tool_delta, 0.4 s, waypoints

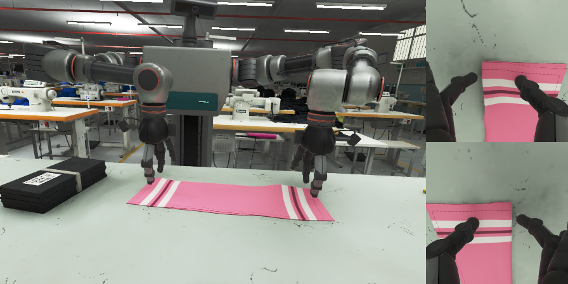R -142 240 575, 0 100 0, 11 0 99, 53, tips 0 -35 146, 23 96 135, 0 36 148, -23 96 135. L 253 240 538, 0 100 1, -11 1 -99, 53, tips 0 35 146, 23 -95 136, 0 -36 148, -23 -95 135. Camera 1095, 1 26 97, 100 -4 0

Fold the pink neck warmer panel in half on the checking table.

R500496468500500500526t500485499i500507495m500512498r500507495 L500504467500500500526t500515499i500491492m500487499r500495496
